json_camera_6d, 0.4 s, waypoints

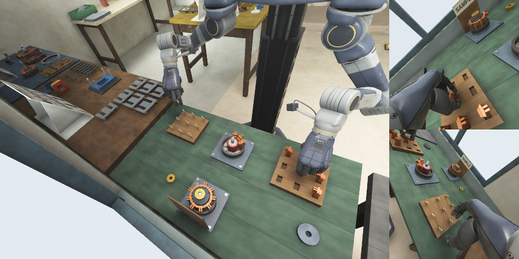R -67 -145 799, 17 62 77, -4 78 -62, 52, tips 15 14 124, 24 81 126, 6 81 125, -10 40 66, -21 39 59. L 352 124 583, 17 62 77, 53 -72 46, 8, tips 15 -30 124, 15 -63 126, 6 -43 74, -10 -40 66, -22 -39 60. Base. Camera 1441, -17 -62 -77
{"right": {"position": [-0.067, -0.145, 0.799], "rotation": [0.985, -0.074, -0.158, -0.041, 0.783, -0.620], "gripper": 0.052, "thumb": [0.015, 0.014, 0.124], "index": [0.024, 0.081, 0.126], "middle": [0.006, 0.081, 0.125], "ring": [-0.010, 0.040, 0.066], "little": [-0.021, 0.039, 0.059]}, "left": {"position": [0.352, 0.124, 0.583], "rotation": [-0.832, -0.328, 0.448, 0.528, -0.716, 0.457], "gripper": 0.008, "thumb": [0.015, -0.030, 0.124], "index": [0.015, -0.063, 0.126], "middle": [0.006, -0.043, 0.074], "ring": [-0.010, -0.040, 0.066], "little": [-0.022, -0.039, 0.060]}, "base": [0.000, 0.000, 0.000]}

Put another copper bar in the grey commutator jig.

{"right": {"position": [-0.067, -0.145, 0.799], "rotation": [0.983, -0.066, -0.170, -0.054, 0.785, -0.618], "gripper": 0.052, "thumb": [0.015, 0.015, 0.124], "index": [0.024, 0.081, 0.126], "middle": [0.006, 0.081, 0.125], "ring": [-0.010, 0.040, 0.066], "little": [-0.021, 0.039, 0.058]}, "left": {"position": [0.352, 0.124, 0.583], "rotation": [-0.828, -0.328, 0.454, 0.533, -0.713, 0.457], "gripper": 0.000, "thumb": [0.015, -0.038, 0.124], "index": [0.017, -0.052, 0.126], "middle": [0.006, -0.043, 0.074], "ring": [-0.010, -0.040, 0.066], "little": [-0.021, -0.039, 0.059]}, "base": [0.000, 0.000, 0.000]}
